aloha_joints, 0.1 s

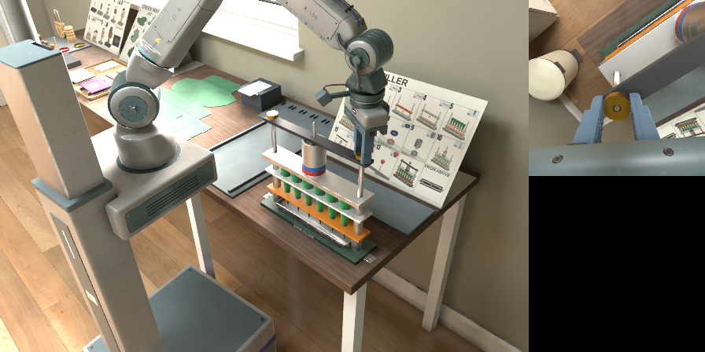R joints 40 36 -40 93 26 60 128, 266 -496 287, 0 0 -100, 58 81 0, 27. Torso joints 539. Base. Camera -469 -913 832, 59 57 -58, 66 -75 -7
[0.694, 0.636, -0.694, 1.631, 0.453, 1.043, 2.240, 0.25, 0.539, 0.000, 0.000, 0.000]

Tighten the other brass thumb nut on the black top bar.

[0.692, 0.635, -0.693, 1.633, 0.452, 1.042, 2.237, 0.00, 0.539, 0.000, 0.000, 0.000]
